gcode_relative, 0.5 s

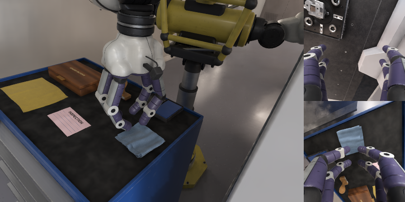R 829 -8 59, 1 0 -100, 83 -56 0, 25, tips 29 -27 233, 29 24 233, -29 25 233, -29 -25 233. L 517 867 134, 0 0 -100, 0 -100 0, 202, tips 29 117 235, 29 -117 234, -29 -117 234, -29 117 234. Camera 1250 206 417, -79 -29 -54, -40 91 10

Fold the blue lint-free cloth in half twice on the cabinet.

T1 G91 G1 X-3.5 Y-12.3 Z0.4 A-0.1 B0.2 C17.8 S32.3
T1 M100 (thumb) 0.0 -2.5 1.5
T1 M100 (index) 0.0 5.3 1.9
T1 M100 (middle) 0.0 4.3 1.9
T1 M100 (ring) 0.0 -4.3 1.9
